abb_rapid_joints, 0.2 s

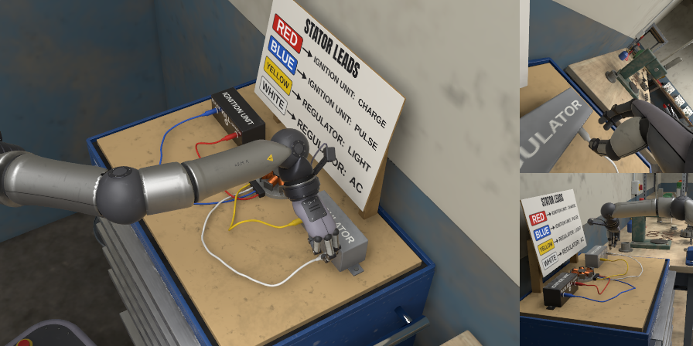R joints 134 71 34 64 -110 -86 98, 427 -620 70, 4 -1 -100, -31 -95 0, 24, tips 13 21 105, 20 58 106, 5 57 105, -9 34 55. Torso joints 812. Base. Camera -227 -1091 1067, 51 49 -71, 69 -72 0
MoveAbsJ [134.1,71.2,34.4,63.8,-110.0,-85.5,97.7], vmax, fine, tool0;
g_MoveTo 24.4;
Set_thumb [12.9,20.8,104.6];
Set_index [19.5,58.0,105.8];
Set_middle [5.1,57.5,105.0];
Set_ring [-8.7,33.8,54.9];
Set_torso [812.4];
Set_base [0.0,0.0,0.0];

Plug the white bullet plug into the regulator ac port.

MoveAbsJ [141.3,74.6,33.8,68.5,-113.9,-90.4,95.6], vmax, fine, tool0;
g_MoveTo 56.2;
Set_thumb [12.9,0.8,104.6];
Set_index [19.5,78.0,104.8];
Set_middle [5.1,77.5,105.0];
Set_ring [-8.7,34.0,54.7];
Set_base [0.0,0.2,0.0];
